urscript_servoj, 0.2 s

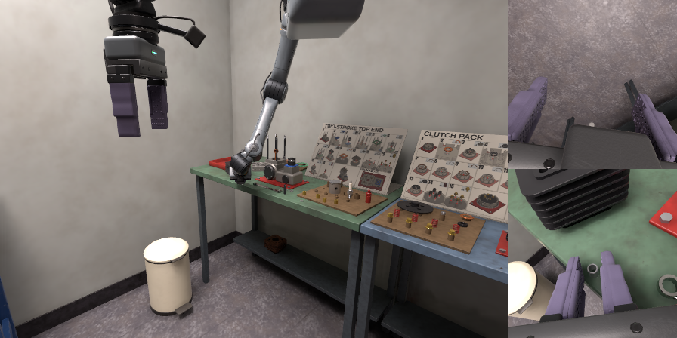R joints 15 22 -84 54 25 -86 -47, 290 -356 19, 12 -81 -58, -99 -15 0, 21. L joints 8 84 -22 117 -80 -12 118, 325 458 361, 0 0 -100, 0 -100 0, 94. Torso joints 700. Base. Camera 113 883 403, 9 -96 -25, -100 -9 -1
servoj([0.2558, 0.3869, -1.4642, 0.9491, 0.4322, -1.4968, -0.8164]) # right
rq_move(197) # right
servoj([0.1431, 1.4686, -0.3888, 2.0418, -1.3971, -0.2009, 2.0513]) # left
rq_move(0) # left
set_torso([0.700])
set_base([0.000, 0.000, 0.0000])

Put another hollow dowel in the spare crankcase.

servoj([0.2557, 0.3864, -1.4647, 0.9482, 0.4324, -1.4976, -0.8161]) # right
rq_move(235) # right
set_base([0.000, 0.000, -0.0002])
